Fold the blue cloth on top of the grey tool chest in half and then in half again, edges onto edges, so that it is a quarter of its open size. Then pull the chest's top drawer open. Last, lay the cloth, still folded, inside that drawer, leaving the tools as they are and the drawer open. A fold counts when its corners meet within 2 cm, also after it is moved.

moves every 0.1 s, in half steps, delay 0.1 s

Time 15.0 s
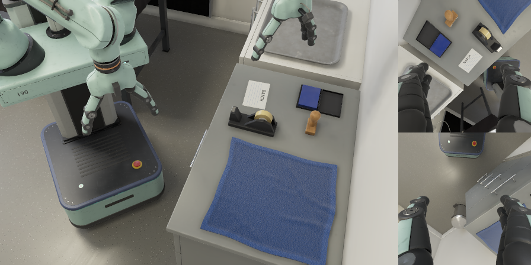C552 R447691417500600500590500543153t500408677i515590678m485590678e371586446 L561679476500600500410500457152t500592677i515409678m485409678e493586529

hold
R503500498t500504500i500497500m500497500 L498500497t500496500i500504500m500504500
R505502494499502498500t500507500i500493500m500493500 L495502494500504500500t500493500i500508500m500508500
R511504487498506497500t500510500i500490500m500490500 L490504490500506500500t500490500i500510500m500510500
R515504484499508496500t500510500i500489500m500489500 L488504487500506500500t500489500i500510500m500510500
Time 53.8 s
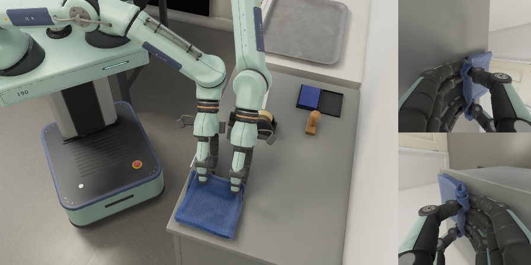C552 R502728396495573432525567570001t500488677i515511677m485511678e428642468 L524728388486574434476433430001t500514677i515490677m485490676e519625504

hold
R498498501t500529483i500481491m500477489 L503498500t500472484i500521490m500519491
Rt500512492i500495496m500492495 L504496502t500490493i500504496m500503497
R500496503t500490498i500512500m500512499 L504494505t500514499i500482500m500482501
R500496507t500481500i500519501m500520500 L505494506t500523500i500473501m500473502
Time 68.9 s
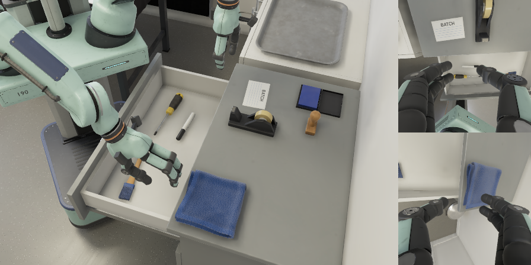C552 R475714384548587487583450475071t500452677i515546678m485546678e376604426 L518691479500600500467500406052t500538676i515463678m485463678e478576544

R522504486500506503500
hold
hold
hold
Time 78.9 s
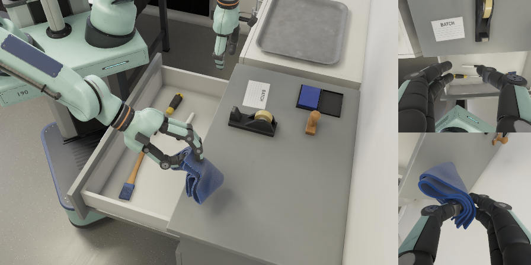C552 R494692385580557484559426532001t500492676i515515679m485515678e364607418 L518691479500600500467500406052t500538676i515463678m485463678e478576544

hold
hold
hold
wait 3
R495500516500498500500
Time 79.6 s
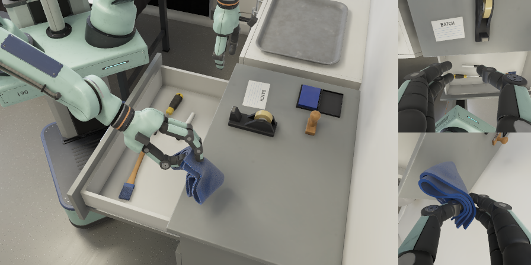C552 R494692385580557484559426532001t500492676i515515679m485515678e364607418 L518691479500600500467500406052t500538676i515463678m485463678e478576544

R487502534506498501500
R478502555512498499500
R470502571514498499500
R467502581517496500500
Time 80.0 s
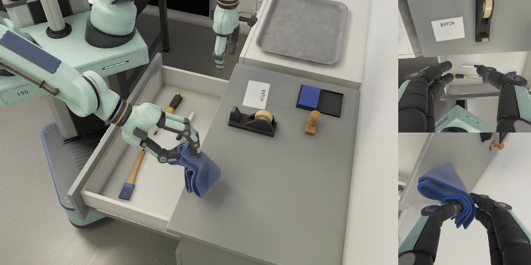C552 R492692392581558487559425529001t500492676i515515679m485515678e362605419 L518691479500600500467500406052t500538676i515463678m485463678e478576544

R469504587520496500500
R472514587521496502500
R479524587520494503500
R488534585520494503500
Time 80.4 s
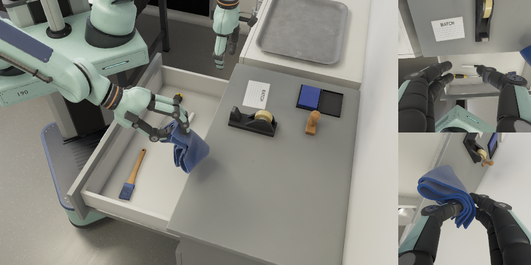C552 R485694410581559496558421520001t500492676i515515679m485516678e357600421 L518691479500600500467500406052t500538676i515463678m485463678e478576544

R494542584518494504500
R498546583519494506500
R499550580519496506500
R505560568516496505500
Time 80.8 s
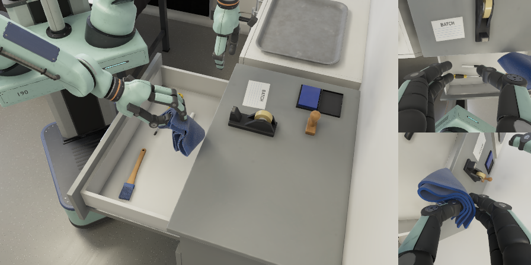C552 R483702429579561508560421512001t500492676i515515679m485516678e360602421 L518691479500600500467500406052t500538676i515463678m485463678e478576544

R511570556514494505500
R516578543511494505500
R517576534508496504500
R516566528506498505500
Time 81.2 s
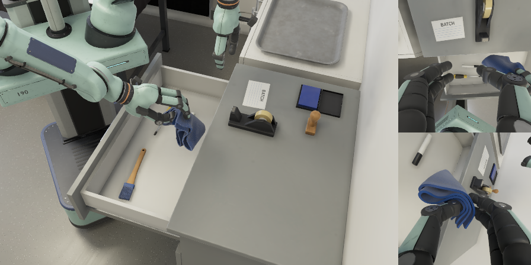C552 R485717441576563517563422506001t500492676i515515679m485516678e370611417 L518691479500600500467500406052t500538676i515463678m485463678e478576544

R512554523505498504500
R509538516504498502500
R504526509502498503500
R504512505
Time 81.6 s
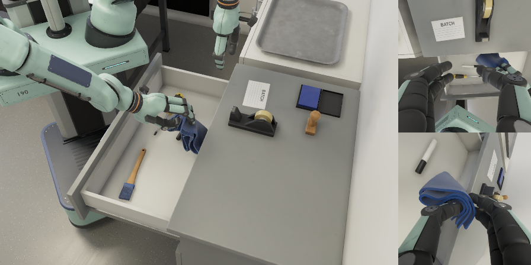C552 R488729447574564520564424504001t500492676i515515679m485516678e378620416 L518691479500600500467500406052t500538676i515463678m485463678e478576544

hold
hold
hold
hold
